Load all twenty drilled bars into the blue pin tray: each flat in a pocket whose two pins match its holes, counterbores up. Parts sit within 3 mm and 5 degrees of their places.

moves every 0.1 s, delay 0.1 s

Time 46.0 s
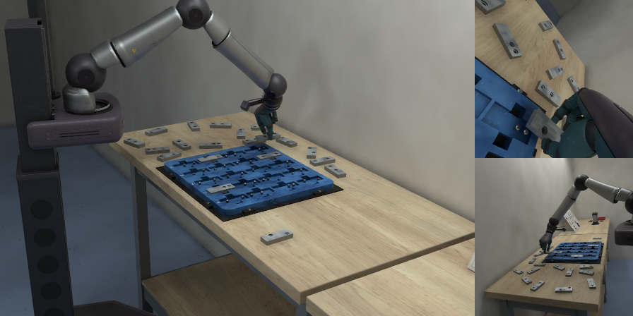C521 R526681777523597511457500590011t515529624i515566625m506544571r490540564l481534562e467571729

R517500415499493500500e511512461
R516501422499494500500
R514504431499495500500
R510508447500496500500
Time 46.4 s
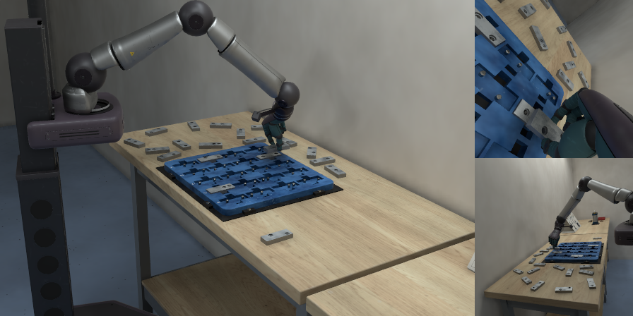C521 R532682753522597512451500587011t516529624i515566625m506544571r490540564l481534562e470574718

R508511462500497500500
R504510478
hold
hold
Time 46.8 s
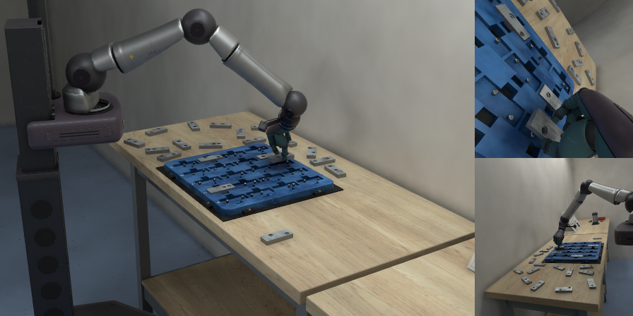C521 R534685743522597513449500586011t516529624i515566625m506544571r490540564l481534562e472578714

hold
hold
R500501499500499500500
R500504499500498500500
R500505499
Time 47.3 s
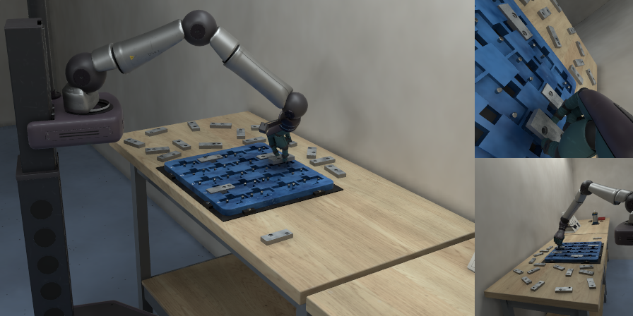C521 R534686743521597513448500586011t516529624i515566625m506544571r490540564l481534562e472579714

R500505499
R499505500
R499506500
R499507500
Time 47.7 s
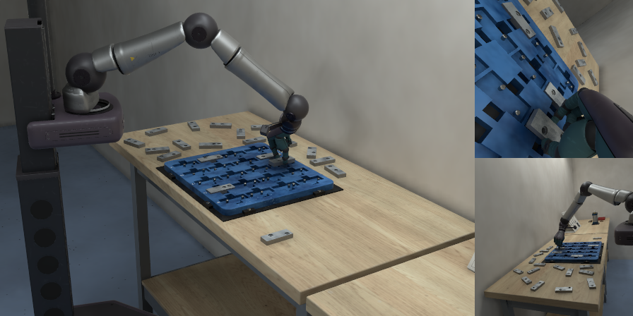C521 R534687743521597513447500585011t516529624i515567625m506544571r490540564l481534562e473581714

R499508500
hold
hold
hold
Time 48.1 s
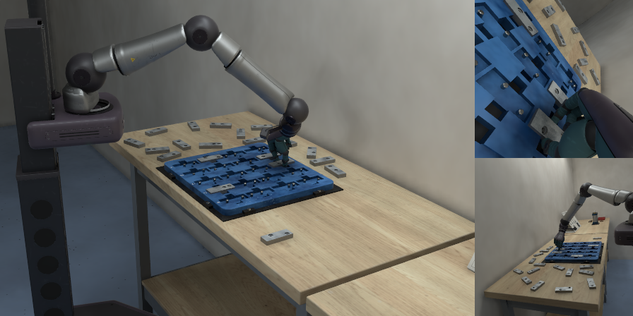C521 R534690743521597513447500585011t516529624i515567625m506544571r490540564l481534562e473582714

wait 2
R499500499t504531487i506466485l500500501
R499501499t501511497i502487497l500500501
R499500499t500499500i500501500l501500500
R499498499t500497500i500503500l501500500
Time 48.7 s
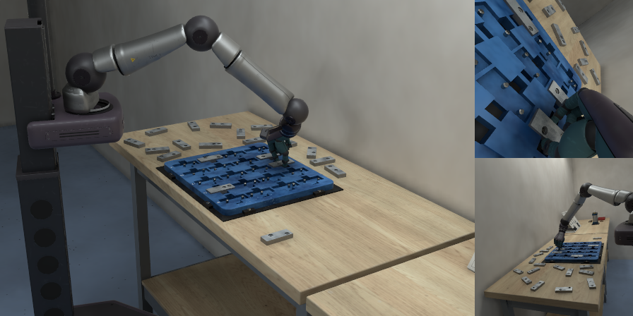C521 R534690743521597513447500585013t515527624i515568626m506544571r490540564l481533562e473582714

R499494499t500496500i500505500
R499489501t500484500i500514500m500500502r500500501l499503499
R498482510500501500500t500486500i500514499r500500502l500502499e495487502
R497477521500503500500t500491501i500507500m500500502l499504498
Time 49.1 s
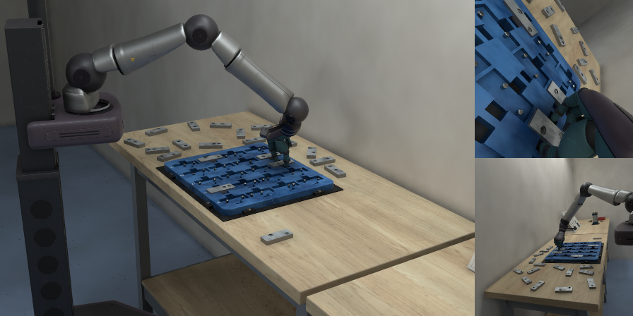C521 R534687743521597513448500585031t515516624i515580625m506543572r490540564l480535561e473580715

R495478540500505500500t500496501m500500502l500502500
R493483556500508500500i500498500r500500501
R491489573500510500500t500501500i500498500l500501500
R489494584500511500500e492489538
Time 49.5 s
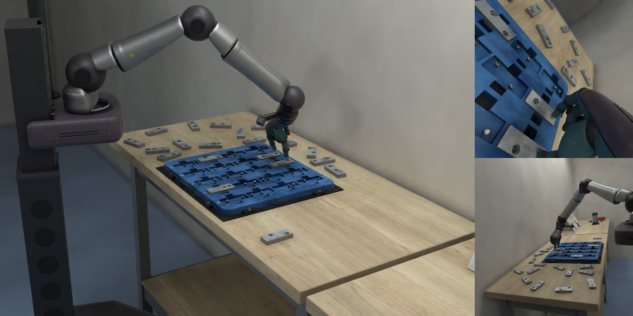C521 R533682757522597511454500589035t515512625i515581625m506543574r490540566l479537561e470574721

R488497590500512500500
R488498592500512500500l500501499
R488498592501513499500
R488499593501513499500e489504549
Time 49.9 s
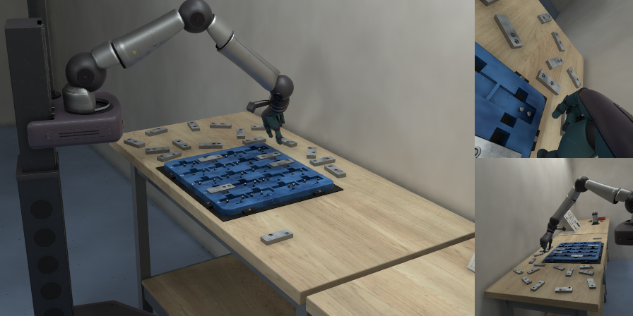C521 R530681785523597508465500594033t515513625i515580625m506543574r490540566l479538560e468573735

R488499593501513499500e487508550
R488499593501513500500e486513552
R489498593500512500500e482516555
R488498591500512500500e481520557
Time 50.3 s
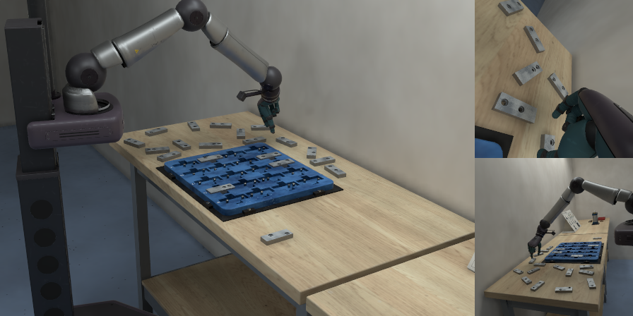C521 R526681813524597505478500598033t515513625i515580625m506543574r490540566l479539560e463575750

R489499584500511499500e480523554
R490498575501510499500
R492499557501508499500
R494498541501506499500
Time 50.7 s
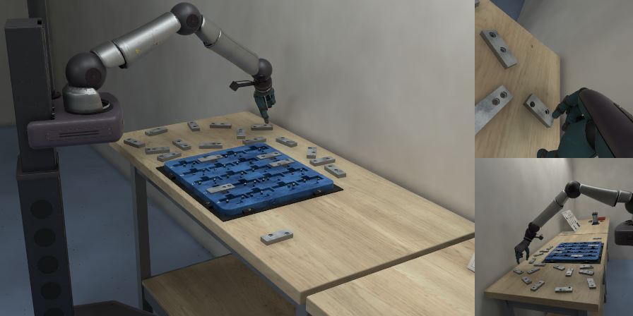C521 R524682835524597502488501599033t515513625i515580625m506543574r490540566l479539560e459580763

R496498523
R498499511
hold
hold
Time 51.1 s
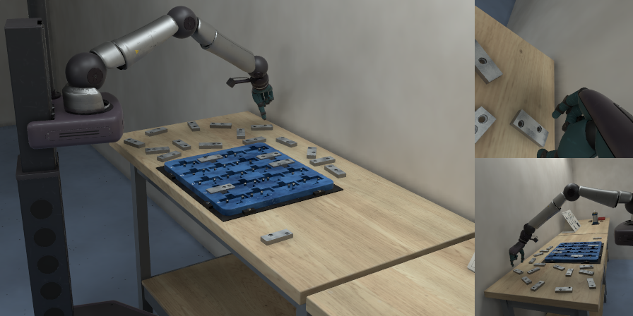C521 R523681843525597502492500600033t515513625i515580625m506543574r490540566l479539560e455584770

hold
hold
R497512501t500505500i500495500
R495524503
R494533504i500495500
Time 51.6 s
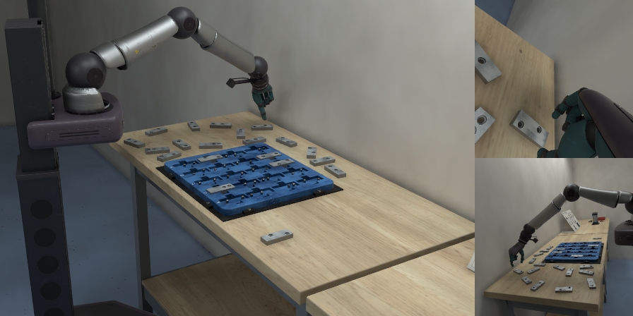C521 R523683844525597502492500600030t515516625i515578625m506543574r490540566l479539560e455585770

R496532503t500504500i500495500
R497524502t500504500i500495500
R498515500t500504500i500495500
Rt500505500i500495500
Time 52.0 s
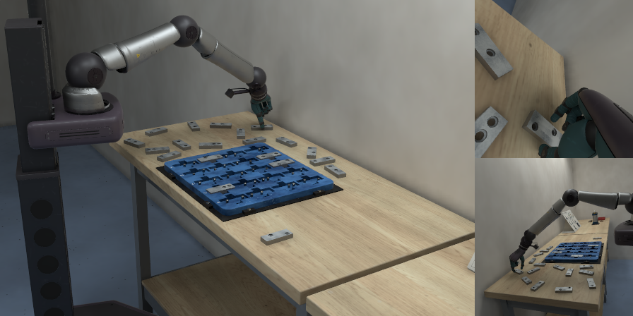C521 R521693845525597502492500600021t516521625i515571626m506543574r490540566l479539560e456592772

R499502499t499505500i499495500
Rt499505500i499495500
Rt500505500i500494500
Rt500508498i501491498
Rt502525492i504475491m500500498r500500498l500501498
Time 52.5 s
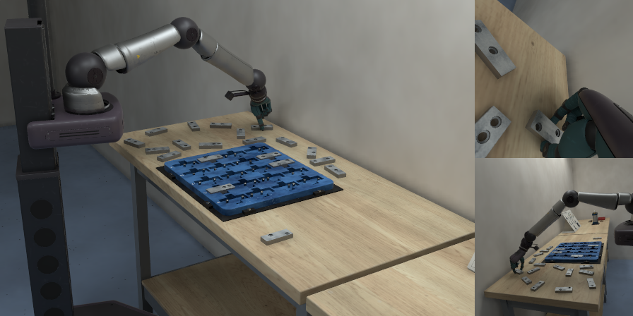C521 R521694845525597502492500600015t515526625i515567626m506543574r490540566l479539560e456593772

Rt505539482i508462480m500500497r500500497l501500497
Rt506543478i509458476m500500497l501500497
Ri508459477m500500497r500500498l503497501
R499499499
Rt505541479l502497503
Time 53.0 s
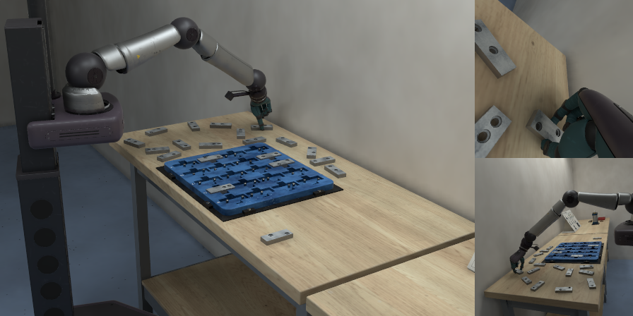C521 R521694845525597502492500600012t515528624i515566625m506543571r490540563l480538557e456593772

Rt505540480i508457476l502498503
Rt505539480l502498503
hold
hold
